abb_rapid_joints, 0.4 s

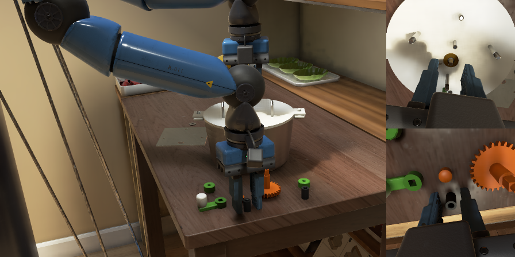R joints 13 -3 73 0 -70 -104, 375 -288 17, 0 0 -100, 100 1 0, 28. L joints -39 22 68 0 -89 -74, 459 -89 161, 0 0 -100, -92 39 0, 34. Torso joints 845. Base. Camera 129 -961 447, 21 91 -36, 96 -25 -8
T_ROB_R: MoveAbsJ [13.5,-3.0,72.8,-0.3,-69.8,-104.0], vmax, fine, tool0;
T_ROB_R: g_MoveTo 27.9;
T_ROB_L: MoveAbsJ [-38.8,21.6,67.6,0.0,-89.0,-74.0], vmax, fine, tool0;
T_ROB_L: g_MoveTo 33.6;
Set_torso [845.0];
Set_base [0.0,0.0,0.0];

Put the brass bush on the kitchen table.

T_ROB_L: MoveAbsJ [-38.8,22.5,61.0,0.0,-83.4,-74.0], vmax, fine, tool0;
T_ROB_L: g_MoveTo 34.1;
Set_base [0.1,0.1,0.0];
